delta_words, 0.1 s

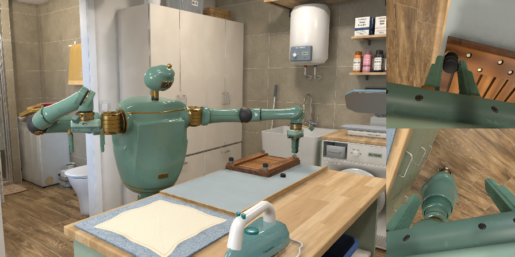R -430 285 1392, 0 100 0, -100 0 -10, 110. L 576 408 1943, 0 100 0, -65 0 -76, 25. Base. Camera 497, 0 14 99, 100 0 0

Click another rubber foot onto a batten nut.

L down 2 close 25 B500500500
